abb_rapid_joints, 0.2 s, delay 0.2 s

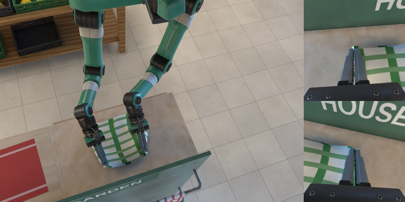R joints 21 4 102 -151 64 -36, 452 -261 1194, 75 17 -64, 22 -98 0, 3. L joints -48 25 75 144 73 55, 439 -76 1195, 70 7 -71, 10 -100 0, 3. Torso joints 621. Base. Camera 810 -250 2488, -41 19 -89, 27 96 8
T_ROB_R: MoveAbsJ [20.9,3.6,102.4,-151.4,63.8,-36.4], vmax, fine, tool0;
T_ROB_R: g_MoveTo 2.8;
T_ROB_L: MoveAbsJ [-47.6,25.4,75.0,143.5,73.3,55.2], vmax, fine, tool0;
T_ROB_L: g_MoveTo 2.7;
Set_torso [620.6];
Set_base [0.0,0.0,0.0];

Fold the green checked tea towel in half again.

T_ROB_R: MoveAbsJ [26.1,-0.4,101.8,-128.3,51.7,-55.1], vmax, fine, tool0;
T_ROB_R: g_MoveTo 4.2;
T_ROB_L: MoveAbsJ [-51.9,20.4,78.0,122.9,65.6,66.8], vmax, fine, tool0;
T_ROB_L: g_MoveTo 0.0;
Set_base [0.0,0.2,0.0];
